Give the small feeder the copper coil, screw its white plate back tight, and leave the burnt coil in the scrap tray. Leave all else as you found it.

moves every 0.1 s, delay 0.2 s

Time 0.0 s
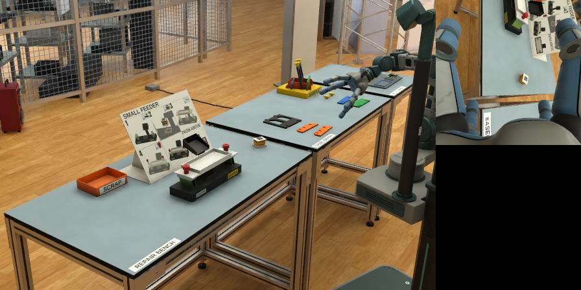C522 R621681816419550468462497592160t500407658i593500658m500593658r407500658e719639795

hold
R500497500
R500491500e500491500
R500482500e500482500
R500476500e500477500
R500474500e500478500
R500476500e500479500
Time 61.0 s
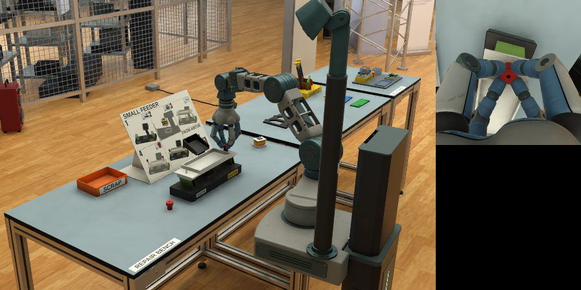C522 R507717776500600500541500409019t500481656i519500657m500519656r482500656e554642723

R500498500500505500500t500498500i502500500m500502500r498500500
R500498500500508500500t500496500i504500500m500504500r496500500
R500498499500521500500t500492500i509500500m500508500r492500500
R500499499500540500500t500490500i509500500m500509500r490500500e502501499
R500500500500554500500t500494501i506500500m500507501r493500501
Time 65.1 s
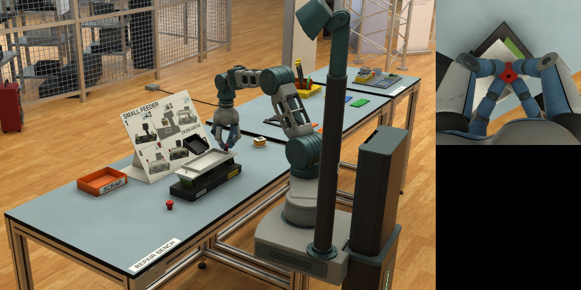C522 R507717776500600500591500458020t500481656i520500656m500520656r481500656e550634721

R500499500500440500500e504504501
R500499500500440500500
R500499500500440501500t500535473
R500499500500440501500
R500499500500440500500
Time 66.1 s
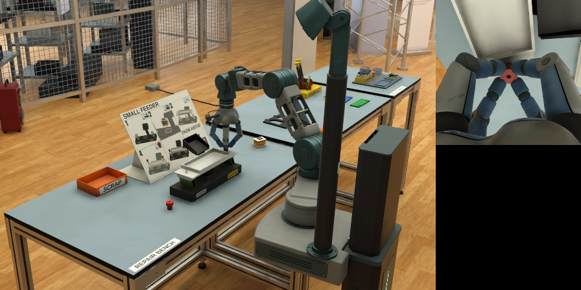C522 R507717776500600501483499599019t500482655i519500656m500519656r482500656e553637721

R500499500500440500500
R499499500500441500500e502505501
R499499499500441500500
R500499499500440500500
R500499499500440499500
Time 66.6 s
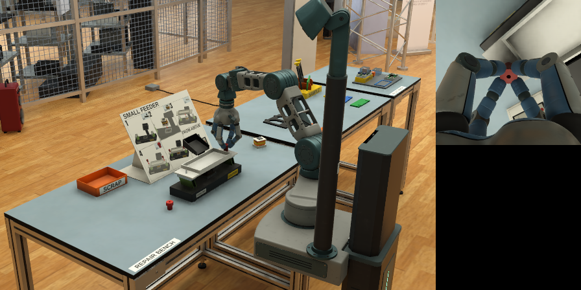C522 R507717776499600500405499530019t500482655i519500656m500519656r482500656e554639722

R500499499500440499500
R500500499500440500500e501504501
R500500499500440500500
R500499499500440500500
R500500499500440499500
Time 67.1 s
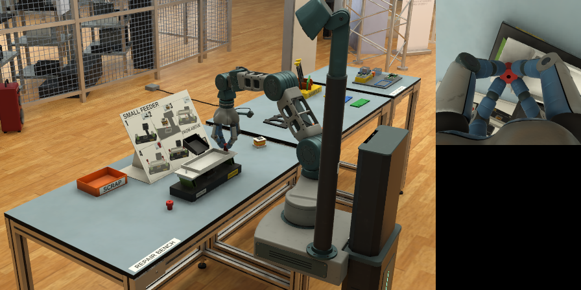C522 R507717776499600500430499429019t500482655i519500656m500519656r482500656e554640723

R500500499501440500500e502505499
R500500499501440500500
R500500499500444500500t500535474i450500451m500450451
R500500499500465500500
R501500499500487500500
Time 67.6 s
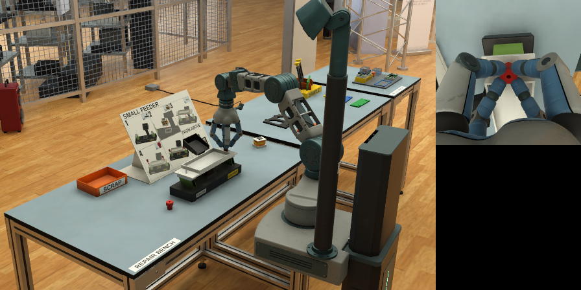C522 R507717776500600500530500405019t500482655i519500656m500519656r482500656e554642723

hold
hold
R500499500500502500500t500528482i458500466m500458466r541500467
R500499500500503500500t500510495i484500491m500484491r516500491
R500498499500506500500t500499500i501500500m500501500r499500500
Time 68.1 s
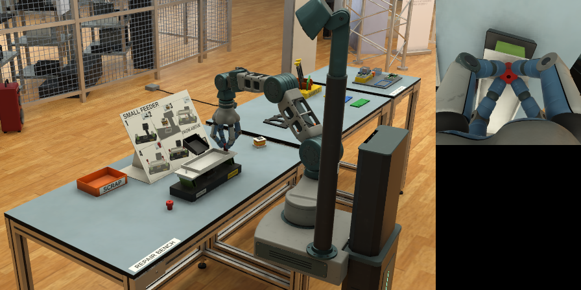C522 R507717776500600499540499408019t500481655i519500656m500519656r482500656e554642723

R501498499501513500500t500497500i503500500m500503500r497500500
R501498500500531500500t500496500i504500500m500505500r495500500
R500499500500549500500t500492500i508500500m500508500r491500500
R500500500500558500500t500491501i508500501m500508501r491500501e500500500
R500500500500559500500t500494501i506500501r494500501
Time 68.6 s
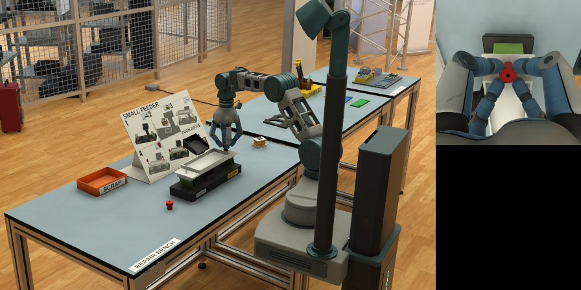C522 R507716776500600500498500400030t500476656i525500656m500525656r476500656e554640722

R501500500500559500500t500498501
R499500500500559500500t500500501
R499500500500560500500
R500500500500560500500e500500500
R501500500500559500500
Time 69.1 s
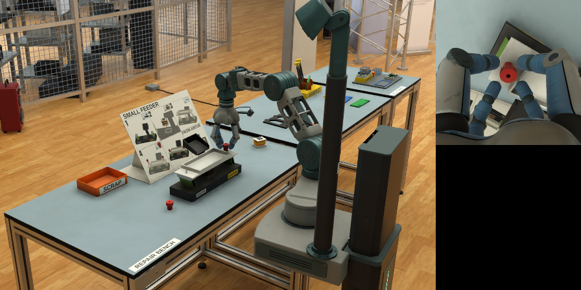C522 R507716776500600500410500455041t500470657i530500657m500530657r470500657e553639722

R500500500500559500500
R499500500500559500500
R500500500499559500500
R500499500500559501500e501499500
R500500500500560500500
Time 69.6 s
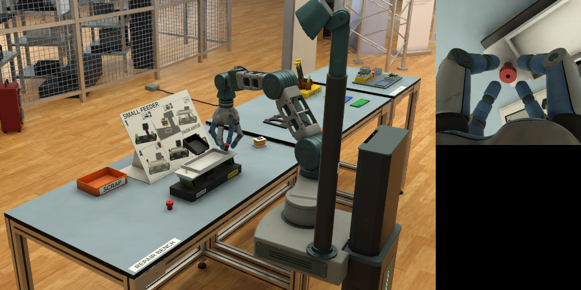C522 R507716776500600500419500559041t500470657i530500657m500530657r470500657e553638722

R500500500500560500500
R500500500500559500500
R500500500500559500500
R501499499500559500500e500499499
R500500500500559500500
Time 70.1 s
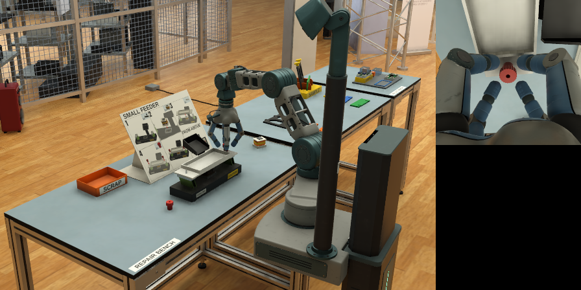C522 R507716776500600500515500599041t500470657i530500657m500530657r470500657e552636722

R500500500500559500500
R500500500500560500500
R500500500501560500500
R500499500501559500500e500498499
R500500500500559500500
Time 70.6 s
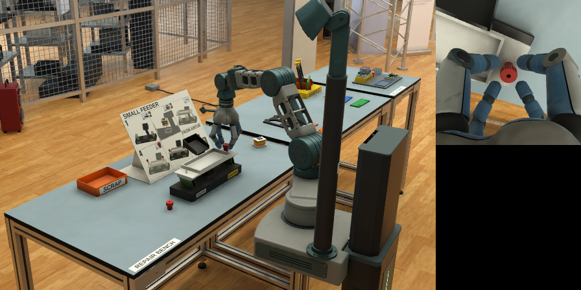C522 R507716776500600500595500533041t500470657i530500657m500530657r470500657e551635721

R501500500500559500500
R499500500500555500500
R499500499500535500500
R500500500500514500500
R501500500
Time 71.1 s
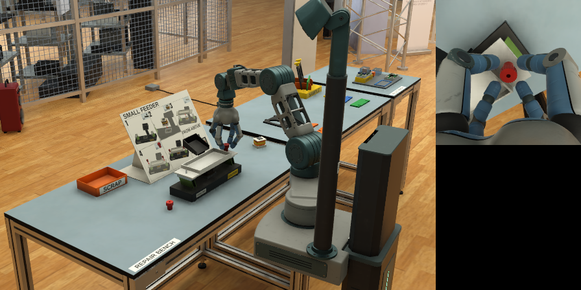C522 R507716776500600500582500443041t500470657i530500657m500530657r470500657e550634721

hold
hold
R500500500500499500500t500512500i489500500m500489500r511500500
R500501500500498500500
R500501500500496500500t500512500i489500500m500489500r511500500
R500501500500491500500t500501499i495500500m500495500r505500500
